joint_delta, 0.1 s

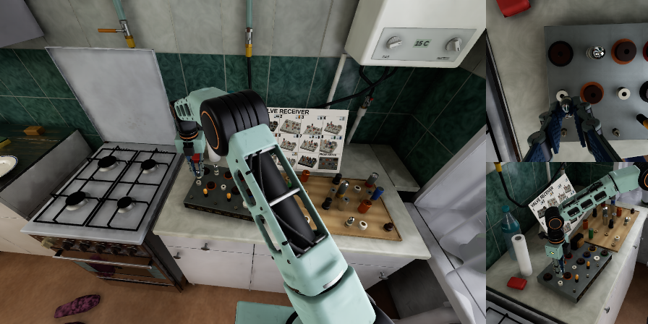R joints -37 53 1 64 -1 63 32, 536 383 127, 0 0 -100, 10 -99 0, 18. Torso joints 431. Base. Camera 2 144 711, 72 7 -69, 10 -100 0

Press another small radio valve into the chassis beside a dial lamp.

R498518503485501496499482 B500500500
